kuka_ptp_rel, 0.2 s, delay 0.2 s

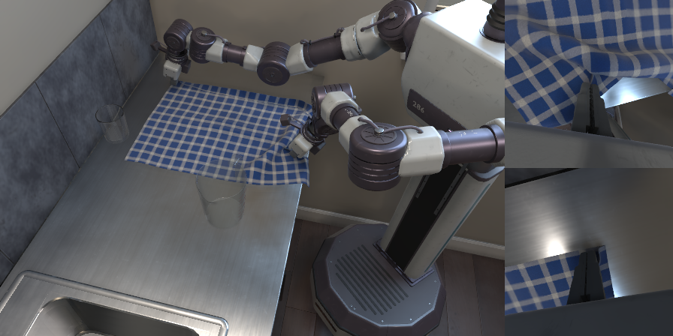R joints 41 40 27 50 5 -88 -6, 494 -735 6, 10 -30 -95, -72 -68 14, 0. L joints 87 -20 -104 97 -59 -19 -47, 329 -257 1, 10 -39 -92, -94 -33 4, 2. Torso joints 767. Camera 837 351 869, -33 -55 -76, -85 52 0

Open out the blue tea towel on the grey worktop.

R: PTP_REL {A1 -1.45, A2 0.18, A3 1.76, A4 1.13, A5 -0.26, A6 -0.27, A7 -0.79}
R: GRIP(0.2)
L: GRIP(5.5)
